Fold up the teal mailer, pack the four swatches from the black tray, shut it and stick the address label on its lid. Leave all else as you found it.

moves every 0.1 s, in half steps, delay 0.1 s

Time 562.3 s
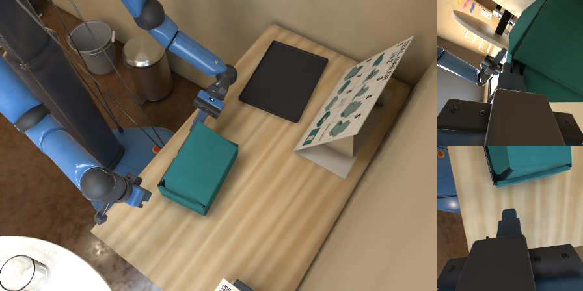C561 R441740343526594521586487452000e368696384 L471748401451514414585532457002e440691474

L498500502496502497500
L496504501
L498506502497500495500
L498506502
L496506501496500497500
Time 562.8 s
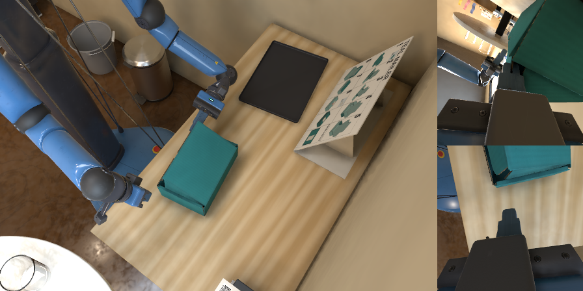C561 R441740343526594521586487452000e368696384 L471749401451514414585530457002e441690474

L496506501496500497500
L498506502497500495500
L498506502
hold
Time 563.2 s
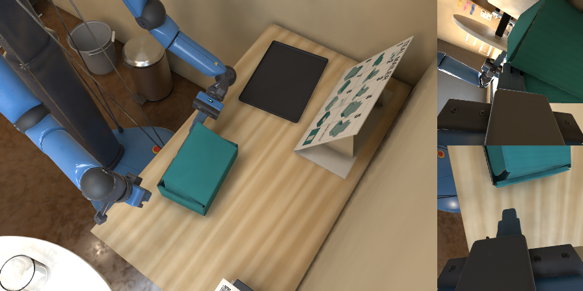C561 R441740343526594521586487452000e368696384 L470751401452514413586527457002e442690473

L498500500
hold
hold
R509484508494502499500
R520470514488502498500
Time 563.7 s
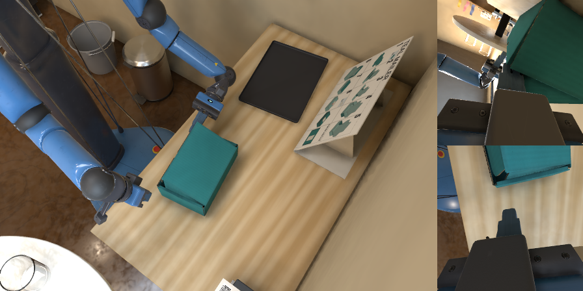C561 R442739343527594519586485451000e368696385 L470751401452514413586527457002e442690473

R528468522484502497500
R533472527482504496500
R542484533480504496500
R551498539480502496500
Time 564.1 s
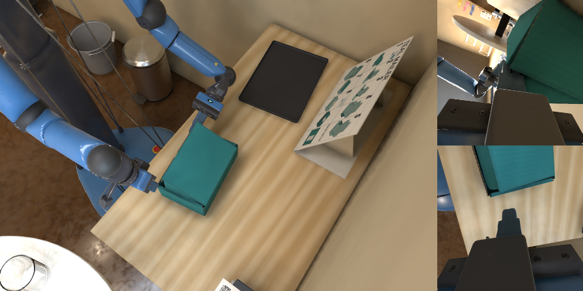C561 R450733349529595505585477452000e366696387 L470751401452514413586527457002e442690473

R558506544480502496500
R562508545478502496500
R556510548478500496500
R547512548482500496500
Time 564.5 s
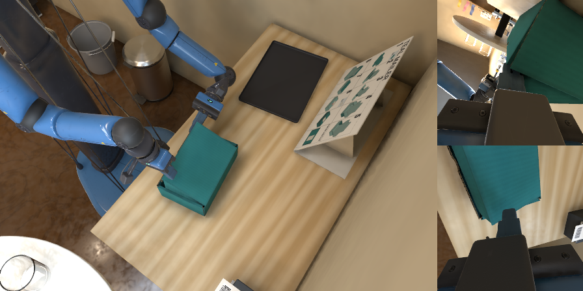C561 R463735359532594490583467456000e369696387 L470751401452514413586527457002e442690473

R538514546486500497500
R526516544493500496500
R514518540
R507518536500500500500
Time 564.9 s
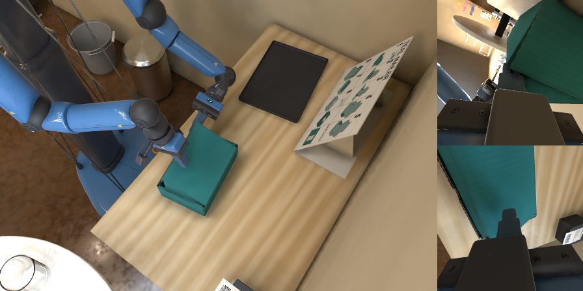C561 R469739369533593483583463458000e371696387 L470751401452514413586527457002e442690473

R502516523
R496510507
R496508501
hold
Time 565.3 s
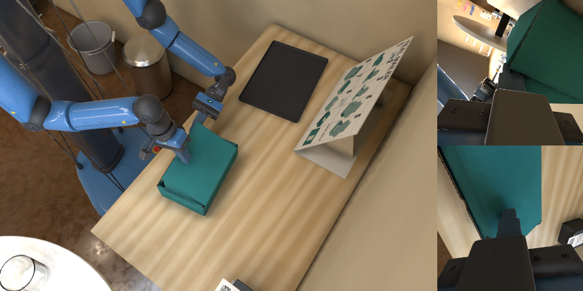C561 R469742372533593483583463458000e370696387 L470751401452514413586527457002e442690473

R498502500
hold
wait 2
R498502502
R498504502
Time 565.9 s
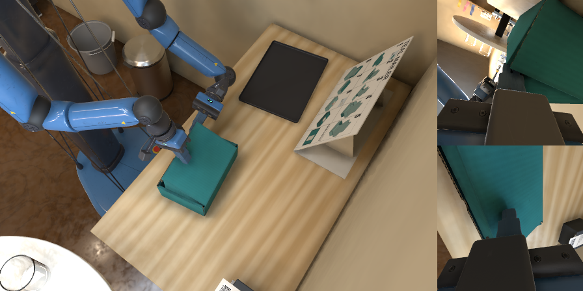C561 R469742372533593483583463458000e370696387 L470751401452514413586527457002e442690473

R498504502
R498506502
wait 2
L498498502498502498514
L498496502498502498508
L498496502
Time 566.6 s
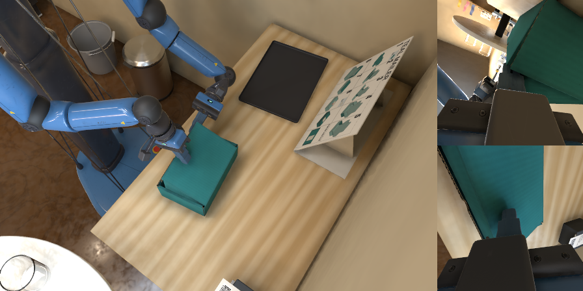C561 R468742372533593483583462458000e369696388 L470752402452514413586527456002e442690473

hold
hold
L500500502
R498504500 L502500509
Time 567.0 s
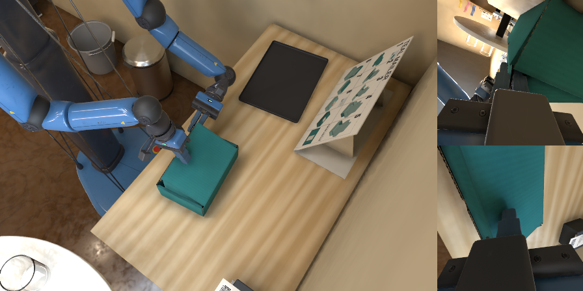C561 R468743372534593483583462458000e369696388 L470751402451514414586526456010e442690473

L507498518
L511496525
L514494529
L516494532
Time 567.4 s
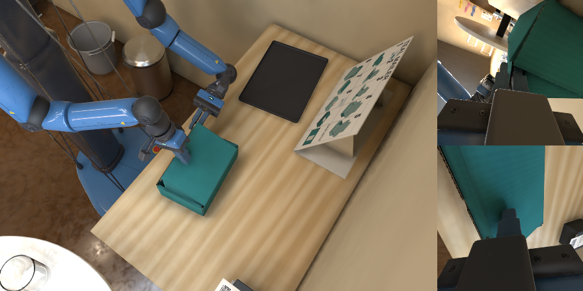C561 R468743372534593483583463458000e369696388 L471751406451514414586526456009e442690475

L516492530
L517488526
L516486524
R500502500 L511486518
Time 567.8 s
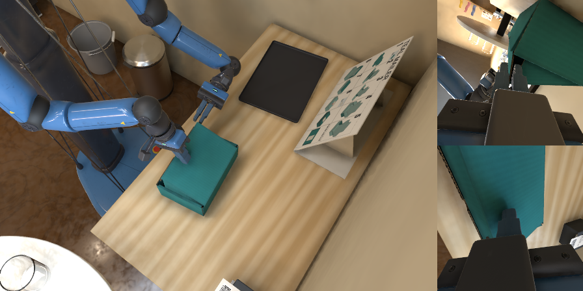C561 R468743373533593483583463458000e369696388 L475748412452514414586526456009e443690478

L507486514
L504492509
hold
hold
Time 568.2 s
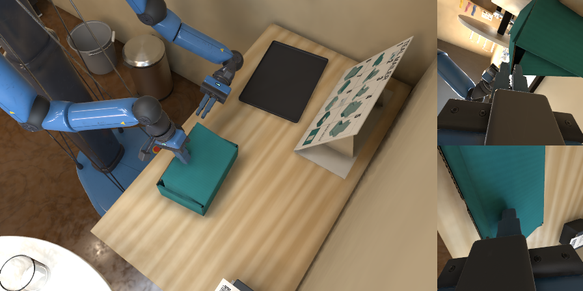C561 R468743373533593483583463458000e369696388 L477746415451514414586526456009e442691479

hold
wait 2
L502500498
hold
L500500498
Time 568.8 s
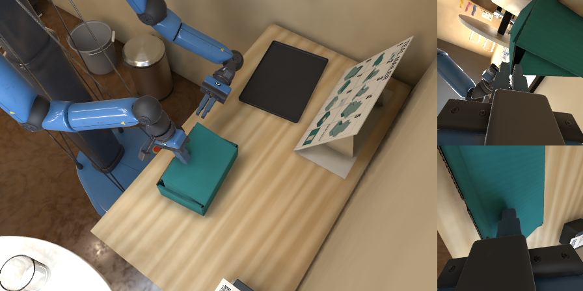C561 R468743373533593483583463458000e369696388 L477746415451514414586526456009e443690478

hold
hold
hold
R498506500
R496512501
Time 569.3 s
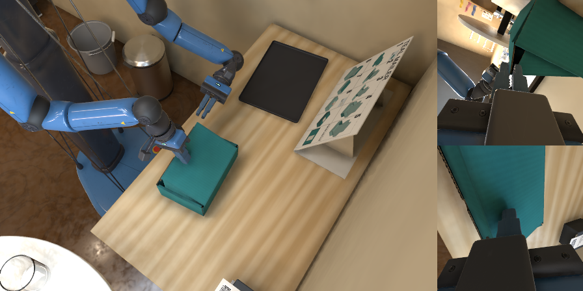C561 R468743373533593483583463458000e369696388 L477746415451514414586526456009e443690478

R496514501
R498512502
R498512502
R498514502
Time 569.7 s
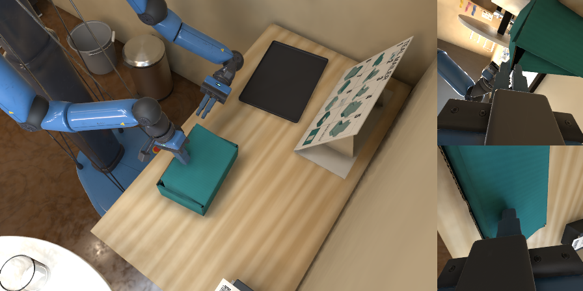C561 R467745373533593483583463458000e368696388 L477746415451514414586526456009e443690478

R498514502
R498514500
R498512500
R500512500
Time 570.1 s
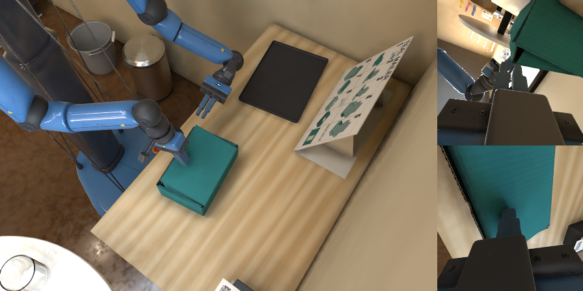C561 R467748373533593483583463458000e368696388 L477746415451514414586526456009e443690478

R500516500
R500516500
R500514500
R500512500
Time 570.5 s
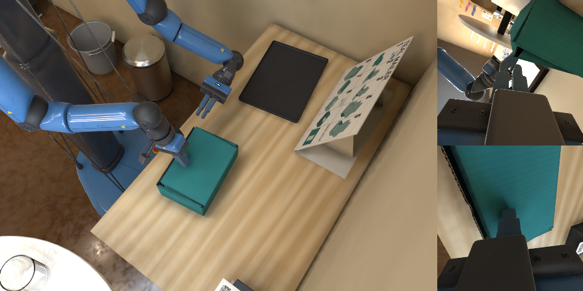C561 R467751373533593483583463458000e367696388 L477746415451514414586526456009e443690478

R500512500
R500512500
R500510500
R500508500
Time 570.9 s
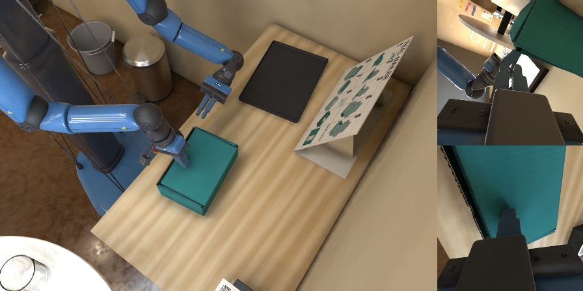C561 R466753373533593483583463458000e367696388 L477746415451514414586526456009e443690478

R500508500
R500508498
R500506498
R500506498
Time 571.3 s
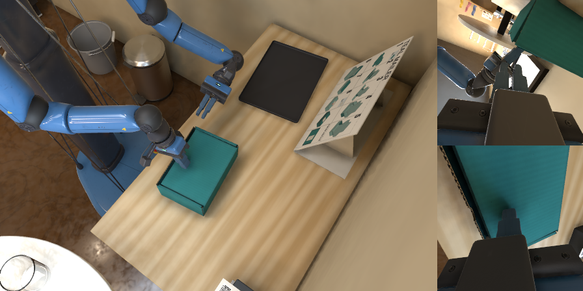C561 R466754373533593483583463458000e367696388 L477746415451514414586526456009e443690478

R500508500
R500508500
hold
hold
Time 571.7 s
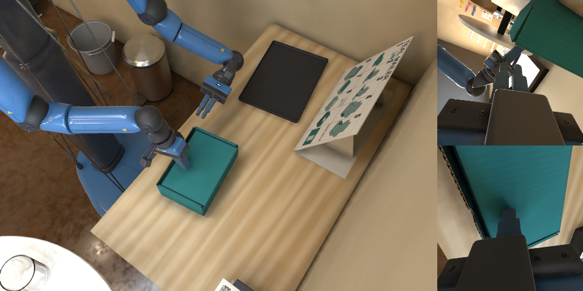C561 R466755373533593483583463458000e367696388 L477746415451514414586526456009e443690478

hold
R500480500500500500530
R500460500
R500458498498500498500
R500468492499502496500
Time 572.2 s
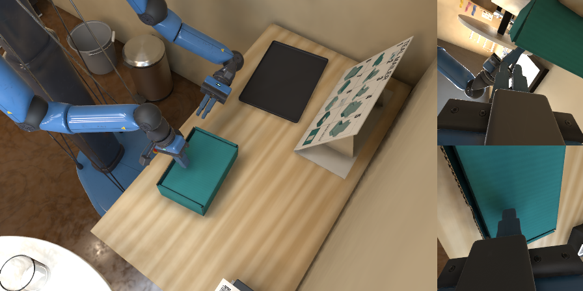C561 R466750373534593483583462458000e367696388 L477747415451514414586526456009e443690478

R495476473497502493500
R488480451496502491500
R482484427496502489500
R481488411496502489500
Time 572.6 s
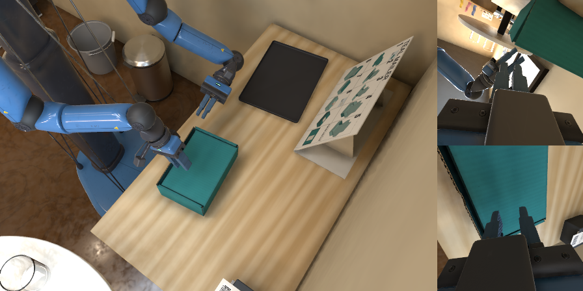C561 R464745366538590481580457458030e362696388 L477747415451514414586526456009e443690478

R485492403494504489500
R490496406492504488500
R498498412492506488500
R503498415490506488500
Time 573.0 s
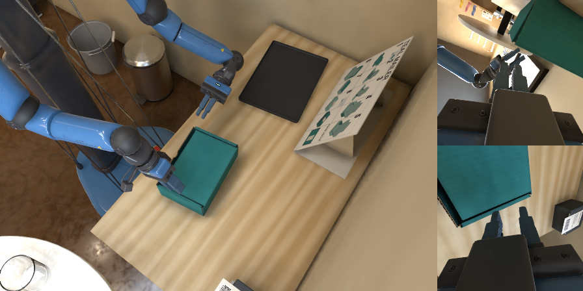C561 R462743345546586476574448458030e361696389 L477746415451514414586526456009e443690478

R507502418488506487500
R508506418491508486500
R510508418491508486500
R512508419490506488500
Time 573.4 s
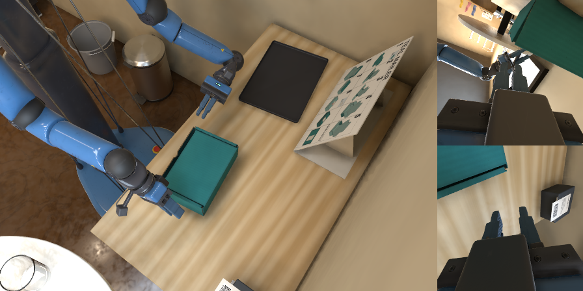C561 R463744326553579468566438458030e365696387 L477747415451514414586526456009e443690478

R514510423490506490500
R516512430492506490500
R517512436492506490500
R518512442494506491500
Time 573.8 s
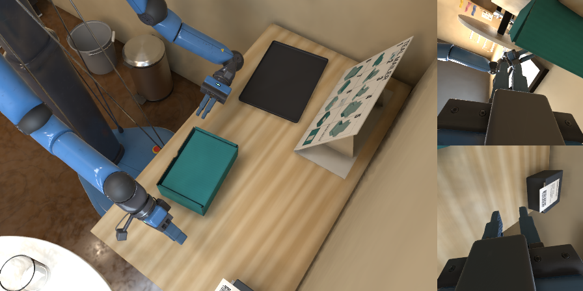C561 R467747310557572461559431459030e372696382 L477747415451514414586526456009e443690478

R516512452493504493500
R512510460495502495500
R507506477496502497500
hold
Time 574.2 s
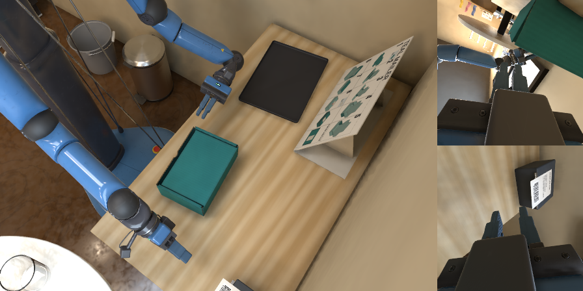C561 R470749299560567457555426461030e376695377 L477747415451514414586526456009e443690478

hold
hold
L500498500
R500498500e498506502 Le494508501
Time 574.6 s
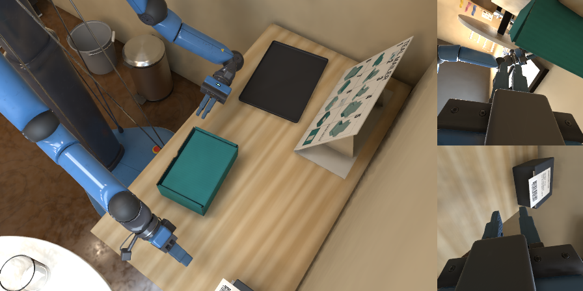C561 R470749299560567456554426461030e376695377 L477746415451514414586526456009e443690478

Re498514502 Le487518503
Re498522502 Le481528504
Re497526504 Le478534506
Re497530504 Le476538505
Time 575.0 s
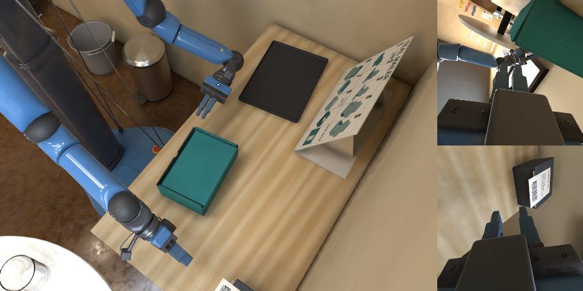C561 R470749299560567456554426461030e376699378 L477746414451514414586526456009e439696479

Re498534502 Le476542505
R500498500e498538502 L500496500e476544505
Re498540502 Le478546506
Re500540500 L500498500e481546504
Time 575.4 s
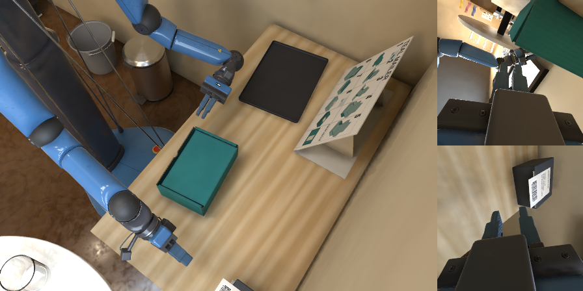C561 R470749299560567456554426461030e375707378 L477746415451514414586526456009e434706480

Re500540500 Le483544505
Re500540498 Le485542503
R500500500e502538498 L500500500e487542503
Re502536498 Le489538502
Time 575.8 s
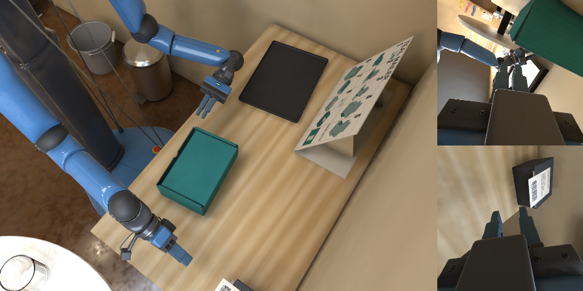C561 R470749299560567456554426461030e375716378 L477746415451514414586526456009e430715481

Re502530498 Le493532503
R500500500e502524498 L500500500e496524501
Re502518498 Le496518501
hold
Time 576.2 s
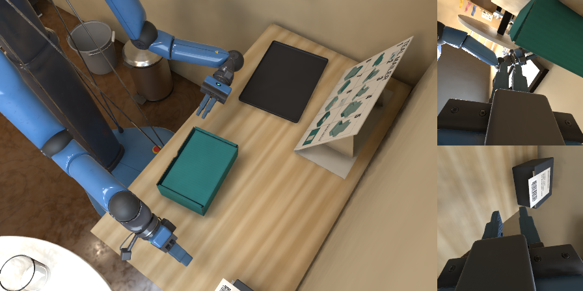C561 R470749299560567456554426461030e376722378 L477746414451514414586526456009e429721481

hold
hold
hold
hold
R503502496500500498500
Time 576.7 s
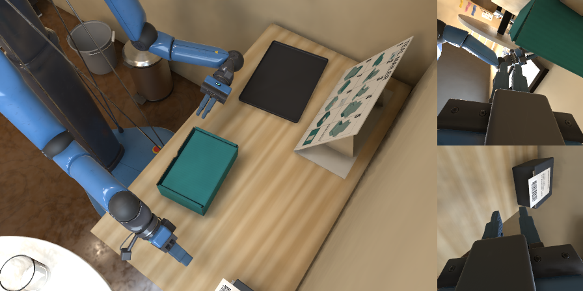C561 R470749299560567456554426461030e376722378 L477746415451514414586526456009e429721481

R506504491497502495500
R511506484493502493500
R517508479492504490500
R520508473489504485500
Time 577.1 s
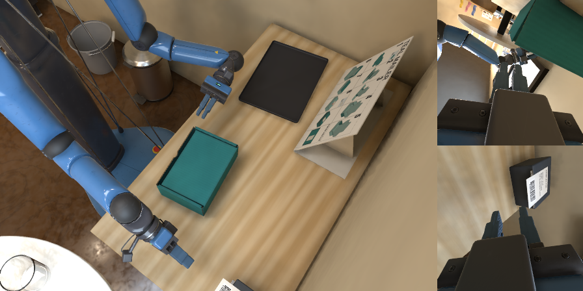C561 R472750297562563453551422463030e376722377 L477746415451514414586526456009e429721481

R522508472487504483500
R522508470485506483500
R522508470484506480500
R522508474482504478500
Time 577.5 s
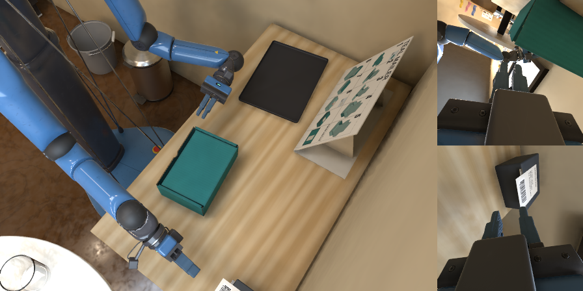C561 R477752290567550445539413469030e378721375 L477746415451514414586526456009e429721481

R517506477480504478500
R514504480480504478500
R511502486480502478500
R508502491482502478500
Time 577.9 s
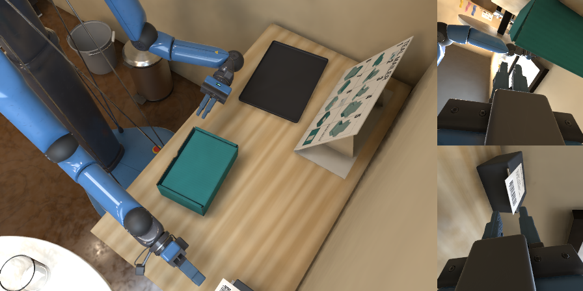C561 R481754285572529437523404482030e380721374 L477746415451514414586526456009e429721481

R503500495484502480500
R502498500486500481500
R500498502487500483500
R499498504489500485500
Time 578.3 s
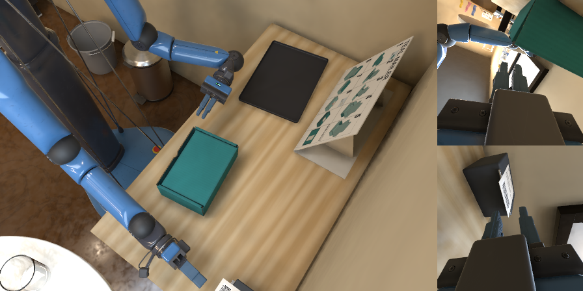C561 R482754285575510434508401493030e382720372 L477746415451514414586526456009e429721481

R497498505490498490500
R497498505493498493500
R500500502497500495500
R500498500
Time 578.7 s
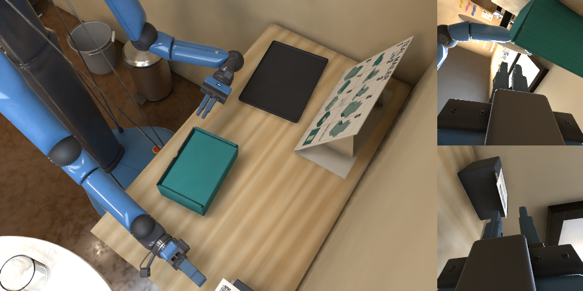C561 R481753285576500435500400500030e382720372 L477746415451514414586526456009e429721481

hold
hold
hold
R502502500500500500494
R505504497500498500500
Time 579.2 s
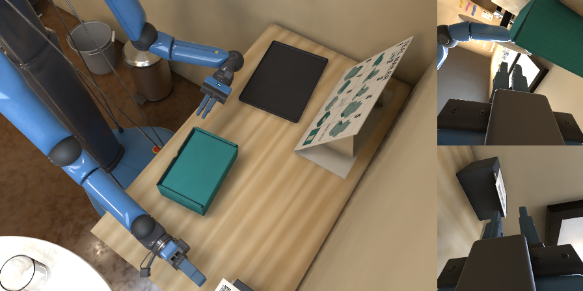C561 R481753285576500434500400500030e383720372 L477746415451514414586526456009e429721481

R507506495500496500500
R507506495500496500504
R507508495500496500500
R507506495500496500500
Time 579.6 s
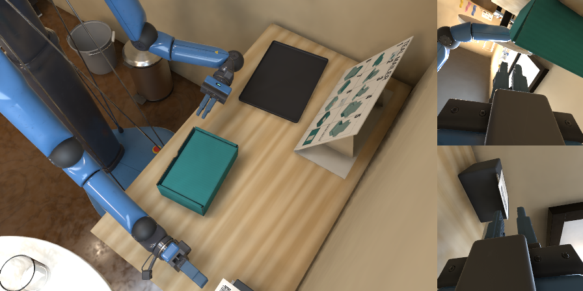C561 R483755285577500436500400500024e385719369 L477746414451514414586526456009e429721481

R507504495500496500500
R507504495500496500500
R509504496500496500500
R509504496500496500500
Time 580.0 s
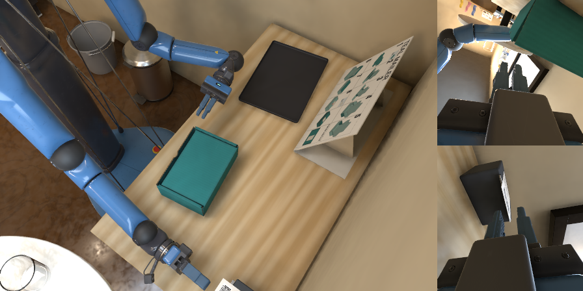C561 R485756283579500439500400500024e387718367 L477746415451514414586526456009e429721481

R509502496500496500500
R507502495
R509500494500498500500
R509500494
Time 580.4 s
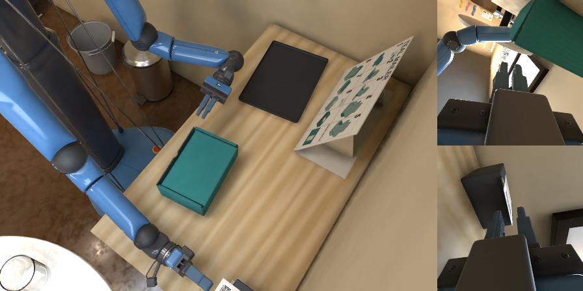C561 R487757282581500441500400500024e389716364 L477746414451514414586526456009e429721481

R509502494
R509502494
R510500492
R510500492
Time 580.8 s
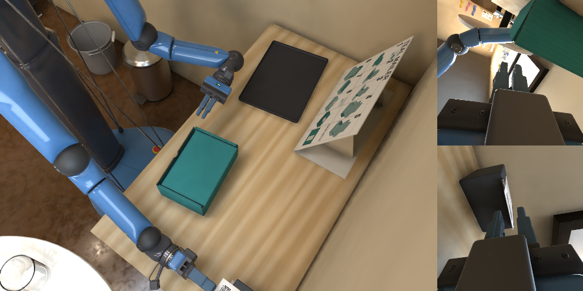C561 R489757281581499441500400500024e392715362 L477746415451514414586526456009e429721481

R509500494
R509500496
R509498494e507500493
R509500494e507498493
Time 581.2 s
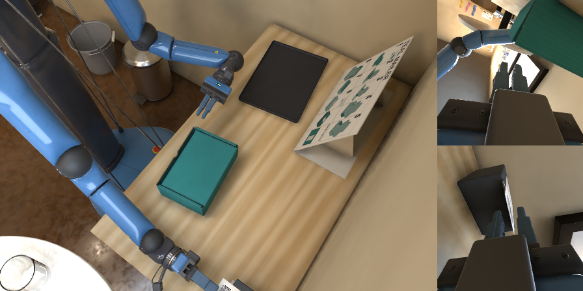C561 R491757279581499441499400500024e395713359 L477746415451514414586526456009e429722481

R509500494e510494490
R509498494e513490488
Re507492493
hold
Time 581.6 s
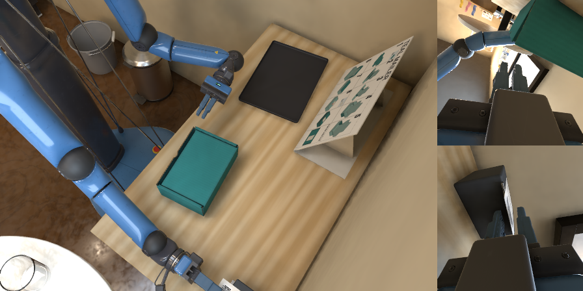C561 R493757278581499441499400500024e397712357 L477746415451514414586526456009e429722481

R500500500
hold
hold
R500498500500500500476
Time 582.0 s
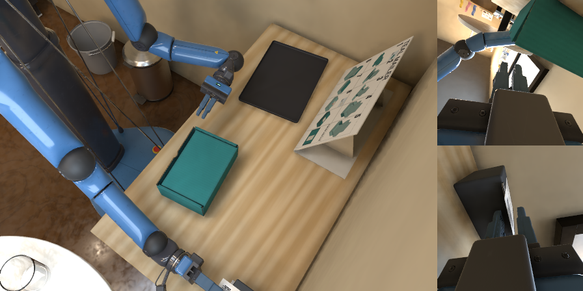C561 R493757278581500441500400500024e397712357 L477746415451514414586526456009e429722481

hold
hold
hold
hold
hold
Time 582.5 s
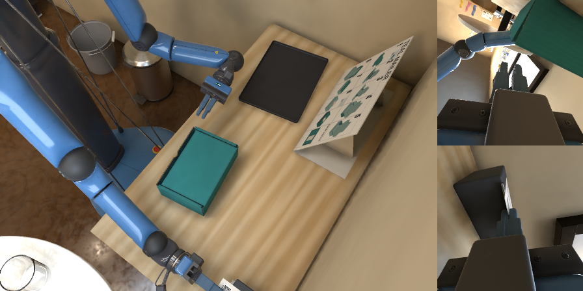C561 R493757278581500441500400500000e397712357 L477746414451514414586526456009e429722481

hold
hold
R500498500
R500494500
R498490500
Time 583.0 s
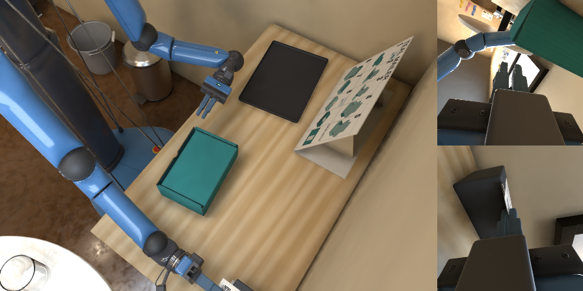C561 R493757278581500441500400500000e397712358 L477746415451514414586526456009e429722481

R498488500
R498490500
R498488500
R500488500
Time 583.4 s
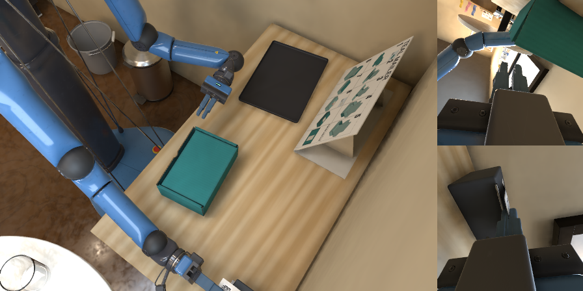C561 R493754278581500441500400500000e395713359 L477746414451514414586526456009e429722481

R500488500
R500488500
R502488500
R502488500
